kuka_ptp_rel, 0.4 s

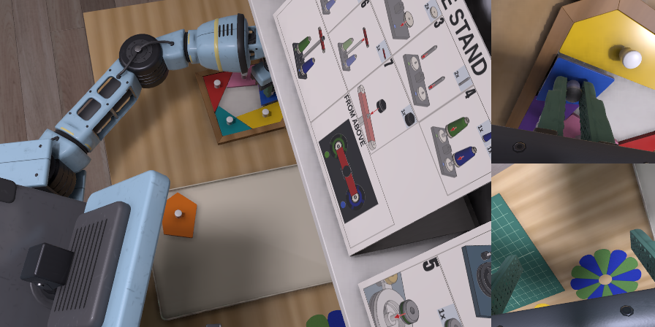R joints 170 32 -85 88 -54 115 -114, 461 -166 286, 0 0 -100, 0 100 0, 110. L joints 144 57 -97 58 94 -99 123, 606 544 41, 0 0 -100, -84 -54 0, 14. Torso joints 194. Base. Camera 453 -277 1399, 6 41 -91, 100 -1 6

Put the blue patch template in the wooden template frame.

L: PTP_REL {A1 -0.38, A2 -0.03, A3 0.05, A4 0.17, A5 0.00, A6 0.34, A7 0.20}
L: GRIP(0.5)
